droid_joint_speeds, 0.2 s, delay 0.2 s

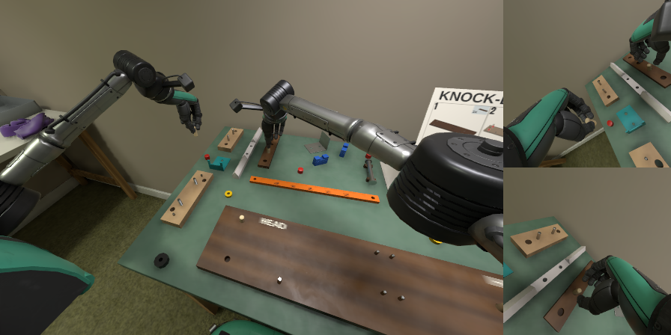R joints 93 -11 -89 41 -120 60 -135, 653 146 65, 0 0 -100, 97 25 0, 27, tips 15 25 125, 21 68 125, 4 68 125, -12 69 122, -28 71 109. L joints 52 65 -27 102 62 -78 23, 558 363 141, 0 0 -100, -100 1 0, 4, tips 15 -38 124, 21 -56 125, 4 -57 125, -12 -51 121, -28 -53 109. Torso joints 229. Base. Head 18 36. Camera 145 27 434, 68 25 -69, 31 -95 -4

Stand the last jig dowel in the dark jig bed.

[-0.07, -0.04, -0.04, -0.08, -0.03, -0.08, 0.00, 0.71, 0.000, 0.000, 0.000, 0.000, 0.000, 0.000, 0.000, 0.000, 0.000, 0.000, 0.000, 0.000, 0.000, 0.000, 0.000, 0.00, 0.00, 0.00, 0.00, 0.00, 0.00, 0.00, 1.00, 0.000, 0.010, 0.002, 0.000, 0.000, 0.000, 0.000, 0.000, 0.000, 0.000, 0.000, 0.000, 0.000, 0.000, 0.000, 0.000, 0.000, 0.000, 0.00, 0.00, 0.00]
